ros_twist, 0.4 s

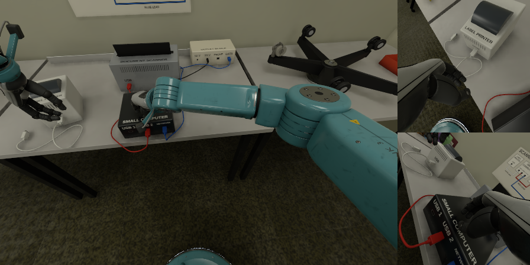R 573 181 90, 16 16 -97, 69 69 22, 22, tips 15 52 119, 21 89 125, 5 88 126. L 539 400 166, 24 -51 -83, 13 -83 55, 22, tips 18 -51 120, 21 -88 125, 4 -88 125. Base. Head 0 52. Camera 191 0 495, 61 0 -79, 0 -100 0

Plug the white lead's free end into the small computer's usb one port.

right_twist: {linear: {x: -0.001, y: 0.001, z: -0.002}, angular: {x: 0.00, y: 0.00, z: 0.00}}
right_gripper: {position: 0.022}
right_thumb: {thumb_x: 0.000, thumb_y: 0.000, thumb_z: 0.000}
right_index: {index_x: 0.000, index_y: 0.000, index_z: 0.000}
right_middle: {middle_x: 0.000, middle_y: 0.000, middle_z: 0.000}
left_twist: {linear: {x: 0.018, y: 0.181, z: -0.059}, angular: {x: 0.67, y: -0.06, z: 0.02}}
left_gripper: {position: 0.022}
left_thumb: {thumb_x: 0.000, thumb_y: 0.000, thumb_z: 0.000}
left_index: {index_x: 0.000, index_y: 0.000, index_z: 0.000}
left_middle: {middle_x: 0.000, middle_y: 0.000, middle_z: 0.000}
cmd_vel: {linear: {x: 0.000, y: 0.000}, angular: {z: 0.000}}
head: {pan: 0.00, tilt: 0.00}
